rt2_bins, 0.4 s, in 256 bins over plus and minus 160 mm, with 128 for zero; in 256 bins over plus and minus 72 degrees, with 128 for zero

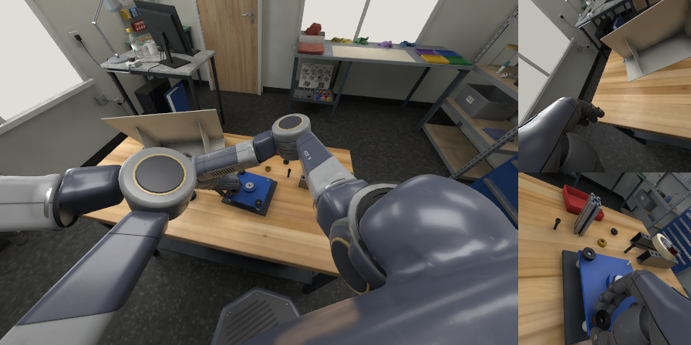R 492 -128 866, 0 0 -100, 9 -100 0, 20, tips 15 28 124, 24 62 125, 6 64 125, -10 40 63, -21 39 56. L 468 276 1120, 0 0 -100, -100 -1 0, 96, tips 15 12 123, 21 -106 124, 4 -106 125, -13 -107 122, -28 -104 102. Base. Head -30 50. Camera 102 -38 1437, 56 -32 -76, -50 -87 0

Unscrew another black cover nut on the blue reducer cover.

0 128 128 128 128 128 208 240 128 128 128 127 127 128 128 127 128 128 128 126 128 128 127 128 128 128 128 128 128 0 128 128 128 128 128 128 128 128 128 128 128 128 128 128 128 128 128 128 128 128
